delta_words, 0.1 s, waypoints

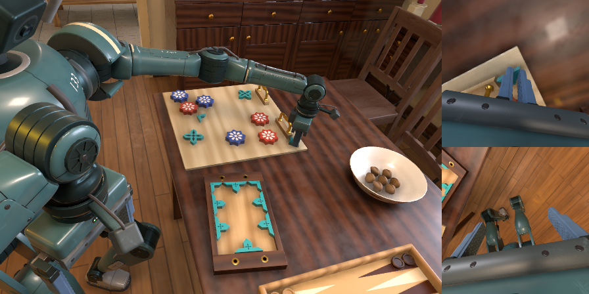R -136 412 212, 0 100 0, -42 0 -91, 110. L 306 672 767, 0 100 0, -39 0 -92, 9. Base. Camera 701, 5 68 73, 100 -8 0

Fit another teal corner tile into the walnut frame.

R right 0 tipaway 0 L right 1 up 1 near 1 tipaway 0 close 3 B500500500
